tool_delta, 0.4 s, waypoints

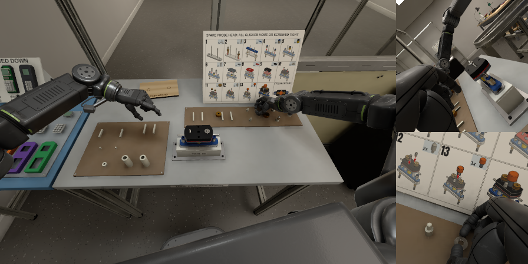R 268 537 521, -45 89 3, 7 0 100, 6, tips 16 25 90, 16 51 92, 6 36 55, -8 34 50, -18 32 45. L -165 401 364, 42 90 -6, -90 43 12, 46, tips 12 1 103, 13 -79 103, 5 -36 62, -8 -33 55, -18 -32 50. Base. Head -13 53. Camera 535, 0 80 59, 100 0 0

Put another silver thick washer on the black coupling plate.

R522495470502500497494t499503499i500497499m500500501r500500500l501500500 L500500500500500500499t500500500i500501500m500500500r500500499l500500500 B500500500 E500500
